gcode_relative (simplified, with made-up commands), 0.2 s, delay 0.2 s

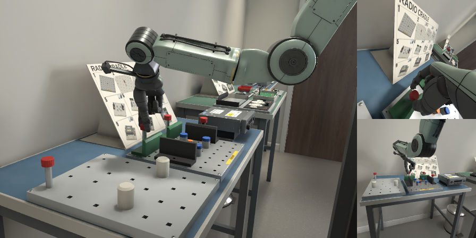R 444 -419 923, -2 2 -100, -51 -86 0, 11, tips 7 35 149, 35 75 150, 8 54 83, -13 50 74. Base. Camera 737 384 1157, -44 -87 -24, -90 44 5

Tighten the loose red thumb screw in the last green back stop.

G91 G1 X0.0 Y0.0 Z0.0 A0.0 B0.0 C0.0 S0.0
M100 (thumb) 9.1 8.8 -1.5
M100 (index) -6.3 -10.9 -3.7
